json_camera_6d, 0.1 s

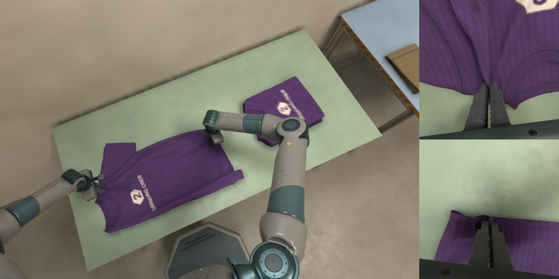R 22 5 1290, 3 33 94, 41 86 -32, 4. L -524 243 1224, 3 33 94, 41 86 -31, 5. Base. Camera 1234, -3 -33 -94
{"right": {"position": [0.022, 0.005, 1.290], "rotation": [0.912, -0.396, 0.105, 0.409, 0.856, -0.315], "gripper": 0.004}, "left": {"position": [-0.524, 0.243, 1.224], "rotation": [0.913, -0.393, 0.106, 0.406, 0.859, -0.312], "gripper": 0.005}, "base": [0.000, 0.000, 0.000]}

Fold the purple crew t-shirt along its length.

{"right": {"position": [0.026, -0.001, 1.270], "rotation": [0.912, -0.397, 0.106, 0.409, 0.856, -0.316], "gripper": 0.000}, "left": {"position": [-0.527, 0.239, 1.203], "rotation": [0.913, -0.393, 0.107, 0.406, 0.859, -0.312], "gripper": 0.007}, "base": [0.000, 0.000, 0.000]}
